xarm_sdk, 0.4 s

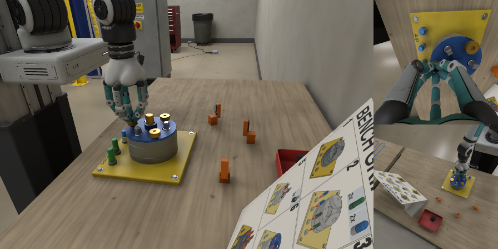R 357 -140 117, 0 0 -100, 56 -83 0, 12, tips 0 -14 147, 14 -4 147, 9 12 147, -8 11 146, -14 -4 147. Base. Camera 626 -697 392, -19 87 -46, 98 20 -4
arm.set_servo_cartesian([357.2, -140.3, 117.4, -179.9, 0.2, 33.9])
arm.set_gripper_position(67)
arm.move_thumb(0.0, -14.0, 146.8)
arm.move_index(13.6, -4.3, 146.8)
arm.move_middle(8.6, 11.6, 146.7)
arm.move_ring(-8.3, 11.4, 146.4)
arm.move_little(-14.0, -4.4, 146.9)
base.move(0.0, 0.0, 0.0)

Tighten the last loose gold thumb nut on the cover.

arm.set_servo_cartesian([357.7, -139.9, 116.8, -179.9, 0.3, 81.4])
arm.set_gripper_position(64)
arm.move_thumb(0.0, -14.3, 146.4)
arm.move_index(12.6, -4.2, 146.2)
arm.move_middle(8.5, 12.1, 147.2)
arm.move_ring(-8.6, 11.9, 147.0)
arm.move_little(-14.3, -4.6, 147.2)
